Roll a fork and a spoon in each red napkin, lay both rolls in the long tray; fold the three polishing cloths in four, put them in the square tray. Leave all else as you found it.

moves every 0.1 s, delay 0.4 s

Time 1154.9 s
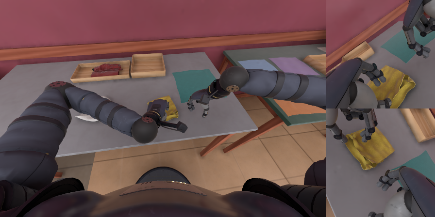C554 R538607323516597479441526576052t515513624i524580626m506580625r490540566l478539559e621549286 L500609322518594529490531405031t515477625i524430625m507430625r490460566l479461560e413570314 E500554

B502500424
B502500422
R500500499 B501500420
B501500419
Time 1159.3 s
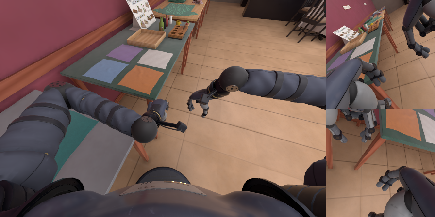C554 R538608323516597479441526576052t515513624i524580626m506580625r490540566l478539559e620549286 L499609322518594528490530405031t515477625i524430625m507430625r490460566l479461560e412570314 E500554

R499499499 B502500572
B501500575
B501500578
B502500580
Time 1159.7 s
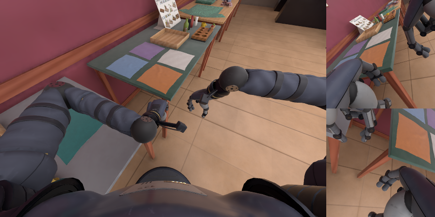C554 R538608323516597479441526576052t515513624i524580626m506580625r490540566l478539559e620549286 L499609322518594528490530405031t515477625i524430625m507430625r490460566l479461560e412570314 E500554

B502500581
B501500581
B501500581
B502500580
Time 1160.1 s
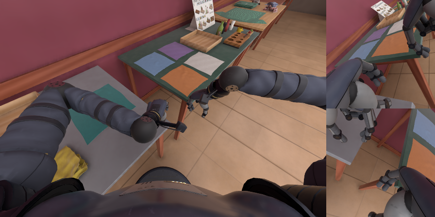C554 R538608323516597479441526576052t515513624i524580626m506580625r490540566l478539559e620549286 L499609322518594528490530405031t515477625i524430625m507430625r490460566l479461560e412570314 E500554

B502500578
B501500575
R500500500 B501500571
B502500567
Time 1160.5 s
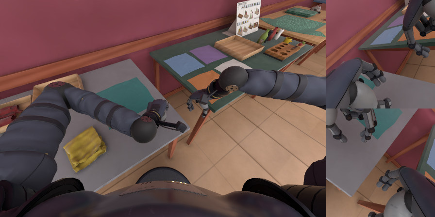C554 R538607323516597479441526576052t515513624i524580626m506580625r490540566l478539559e620549286 L499609322518594528490530405031t515477625i524430625m507430625r490460566l479461560e412570314 E500554

B502500563
B501500557
B501500551
B501500545
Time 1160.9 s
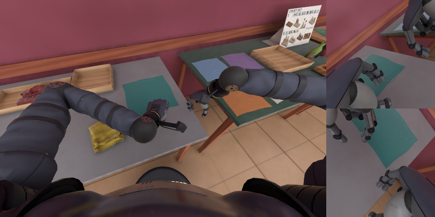C554 R538607323516597479441526576052t515513624i524580625m506580625r490540566l478539559e620549286 L499609322518594528490530405031t515477625i524430625m507430625r490460566l479461560e412570314 E500554

R501500499 B501500539
B500500531
L501500500 B500500523
B500500516
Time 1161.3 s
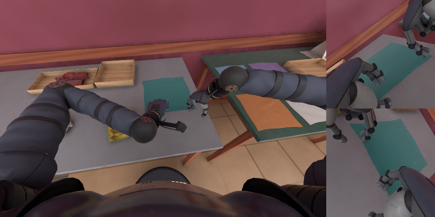C554 R538608323516597479441526576052t515513624i524580625m506580625r490540566l478539559e620549286 L499609322518594528490530405031t515477625i524430625m507430625r490460566l479461560e412570314 E500554

R501499499 B500500509
R501500500 L501500500
hold
hold
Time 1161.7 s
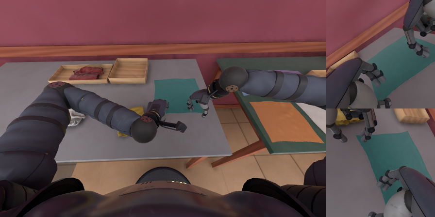C554 R538608323516597479441526576052t515513624i524580626m506580625r490540566l478539559e620549286 L499609322518594528490530405031t515477625i524430625m507430625r490460566l479461560e413570314 E500554

hold
hold
B504500501
B514500504
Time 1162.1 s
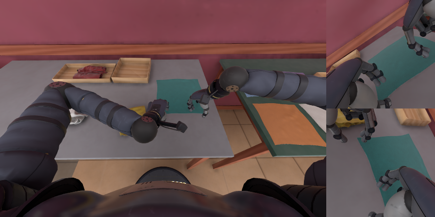C554 R538608323516597479441526576052t515513624i524580625m506580625r490540566l478539559e620549286 L499609322518594528490530405031t515477625i524430625m507430625r490460566l479461560e413570314 E500554

B524500507
B525500507
B515500505
hold
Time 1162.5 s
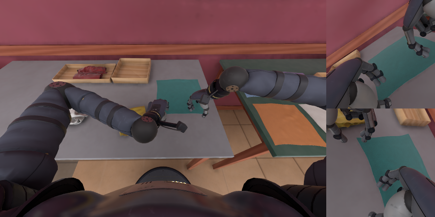C554 R538607324516597480441526576052t515513624i524580626m506580625r490540566l478539559e620549286 L499609322518594528490530405031t515477625i524430625m507430625r490460566l479461560e413570315 E500554

hold
hold
hold
hold
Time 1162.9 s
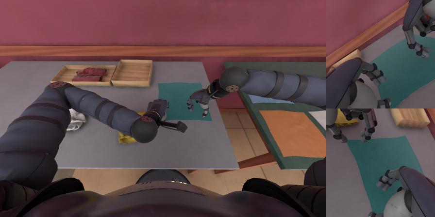C554 R538608322516596479441527576052t515513624i524580626m506580625r490540566l478539559e621549283 L499609321518595527490529405031t515477625i524430625m507430625r490460566l479461560e413570312 E500554

hold
hold
hold
hold
